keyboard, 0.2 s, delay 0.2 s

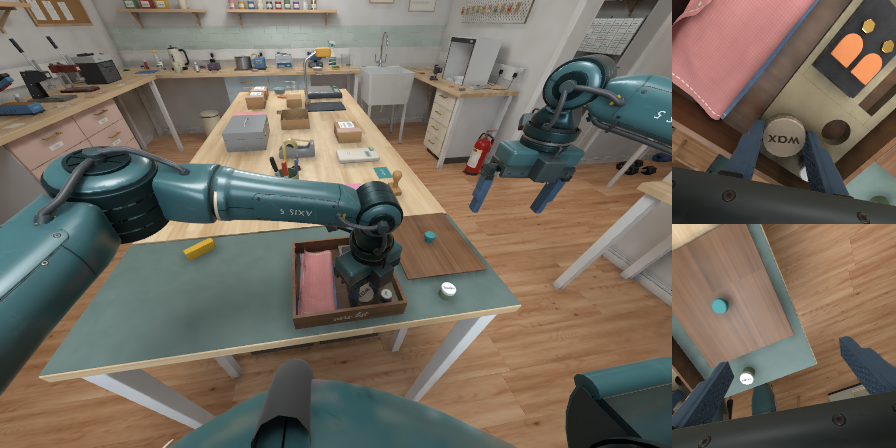R 335 273 369, 1 100 0, 100 -1 -3, 110. L 55 406 261, 0 100 1, 84 0 55, 40. Base. Camera 437, 0 66 75, 100 0 0

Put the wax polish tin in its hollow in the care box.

L> z15
